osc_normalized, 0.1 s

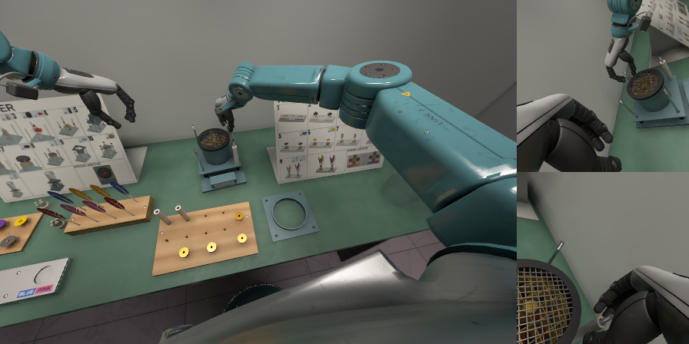R 684 -85 131, 2 2 -100, 95 30 3, 26, tips 15 26 125, 21 68 125, 4 67 125. L 634 189 253, 0 0 -100, -59 80 0, 19, tips 15 -30 125, 21 -64 126, 4 -64 125. Base. Head -19 53. Camera 155 -24 532, 57 -20 -80, -33 -95 0

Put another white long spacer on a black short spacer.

[0.000, 0.000, 0.056, 0.000, 0.000, 0.000, 0.44, 0.000, 0.000, 0.000, 0.000, 0.000, 0.000, 0.000, 0.000, 0.000, 0.000, 0.000, 0.000, 0.000, 0.000, 0.000, 0.59, 0.000, 0.000, 0.000, 0.000, 0.000, 0.000, 0.000, 0.000, 0.000, 0.000, 0.000, 0.000, 0.000, 0.000]
